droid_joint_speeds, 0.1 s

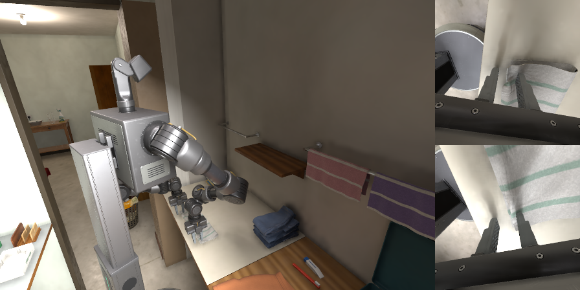R joints 44 15 -110 97 -62 -50 98, 256 -107 20, 4 -1 -100, 95 -32 4, 30. L joints -9 4 -18 98 -9 -85 98, 335 166 21, 4 -1 -100, 95 -32 4, 30. Torso joints 927. Base. Camera -294 -867 874, 66 68 -33, 71 -71 -5

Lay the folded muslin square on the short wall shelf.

[-0.05, -0.05, -0.01, -0.01, -0.02, -0.05, 0.05, 0.73, -0.07, 0.03, -0.01, 0.06, 0.01, 0.02, 0.00, 0.73, 0.002, 0.000, 0.000, 0.00]
